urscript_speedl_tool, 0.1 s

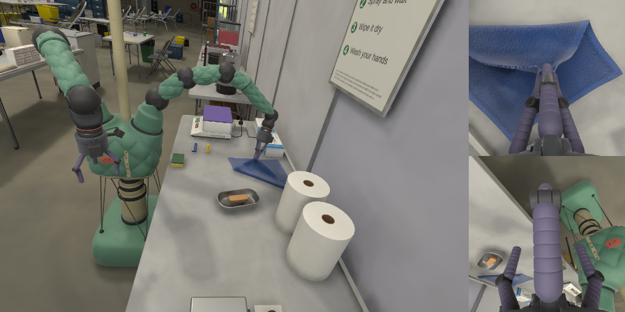R -372 498 614, 0 100 0, -100 0 -8, 102. L 221 673 1131, -22 88 -42, -97 -23 2, 7. Camera 759, 7 52 85, 99 -14 0

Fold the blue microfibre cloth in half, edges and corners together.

speedl(in_tool([0.000, 0.000, 0.000, 0.00, 0.00, 0.00]), a=5) # right
rq_move(0) # right
speedl(in_tool([-0.133, -0.001, -0.132, 0.20, 0.20, -0.53]), a=5) # left
rq_move(239) # left
